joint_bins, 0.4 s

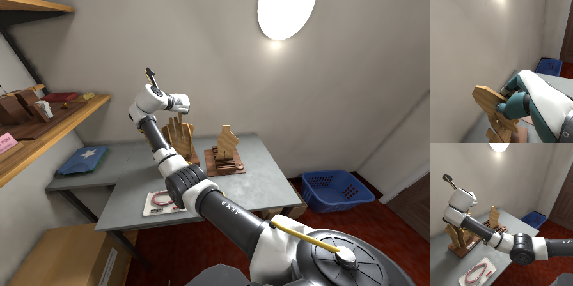R joints 66 -10 55 -58 -83 113, 721 -265 415, 76 -18 -63, -18 -98 6, 1, tips 15 37 124, 19 52 126, 4 53 124, -13 52 122, -26 52 109. Torso joints 361. Base. Head -33 36. Camera 81 -50 696, 66 -44 -61, -54 -84 2

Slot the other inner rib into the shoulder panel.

123 128 129 127 131 131 0 128 128 128 128 128 128 128 128 128 128 128 128 128 128 128 128 128 128 128 128 128
